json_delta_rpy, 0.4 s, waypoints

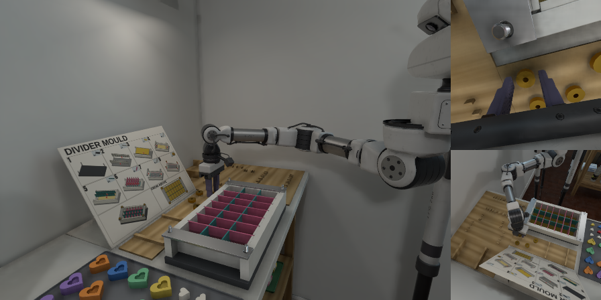R 819 -54 21, 0 0 -100, 3 100 0, 40. Base. Camera 401 711 397, 42 -88 -24, -91 -42 -3

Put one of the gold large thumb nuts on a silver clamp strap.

{"arm": {"position": {"x": 0.0, "y": -0.5, "z": -3.5}, "rotation": {"roll": 0.0, "pitch": 0.0, "yaw": -0.1}, "grip": 0.00}}
